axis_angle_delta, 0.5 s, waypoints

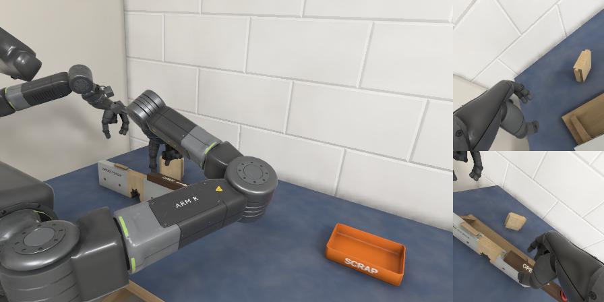R 496 -14 141, 1 13 -99, 99 13 3, 30, tips 15 16 124, 15 78 125, 7 44 74, -10 40 66, -21 39 59. L 591 289 151, 0 0 -100, -100 -1 0, 47, tips 15 -16 124, 24 -78 125, 6 -78 125, -10 -40 66, -21 -39 60. Base. Camera -100 -565 498, 81 46 -35, 52 -85 7

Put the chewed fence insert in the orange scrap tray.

right position: 0.0 10.6 -1.6; rotation: -0.71 0.10 -0.70 10.2; gripper: 3.0; thumb: 0.0 0.0 0.0; index: 0.0 0.0 0.0; middle: 0.0 -0.1 -0.1; ring: 0.0 0.0 0.0; little: 0.0 0.0 0.0
left position: 0.0 0.0 0.0; gripper: 4.7; thumb: 0.0 0.0 0.0; index: 0.0 0.0 0.0; middle: 0.0 0.0 0.0; ring: 0.0 0.0 0.0; little: 0.0 0.0 0.0
base: 0.0 0.0 0.0
